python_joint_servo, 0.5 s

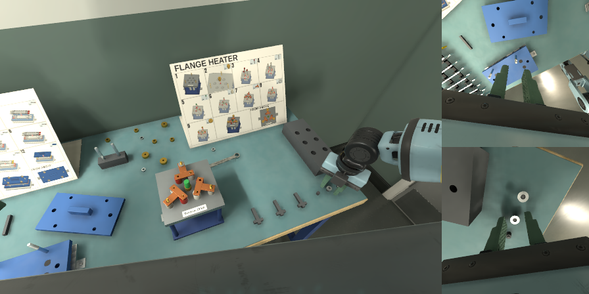R joints 94 65 -116 102 77 -58 89, 400 -395 21, 0 -1 -100, -73 -69 0, 32. L joints 128 83 -112 125 94 -91 10, 339 398 251, 0 0 -100, -53 -85 0, 25. Torso joints 494. Base. Head -7 50. Camera 121 -9 613, 63 -8 -77, -12 -99 0
right.servo_j([1.647, 1.131, -2.018, 1.781, 1.343, -1.018, 1.549])
right.gripper.move(0.032)
left.servo_j([2.231, 1.456, -1.948, 2.188, 1.639, -1.580, 0.167])
left.gripper.move(0.025)
torso.move(0.494)
base.move(0.000, 0.000, 0.000)
head.move(-0.121, 0.879)

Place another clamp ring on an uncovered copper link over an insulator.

right.servo_j([1.645, 1.127, -2.017, 1.773, 1.348, -1.019, 1.541])
